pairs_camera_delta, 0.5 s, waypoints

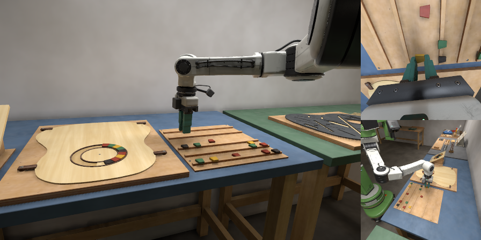R 16 31 825, -4 96 28, 42 27 -87, 22. Base. Camera 295, 4 -96 -27

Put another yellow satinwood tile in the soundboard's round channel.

position x=-193 y=+2 z=-75 rotation rx=+2.3 ry=-0.3 rz=+1.2 grip=-9 | base forward=+0 left=+0 turn_left=+0.0
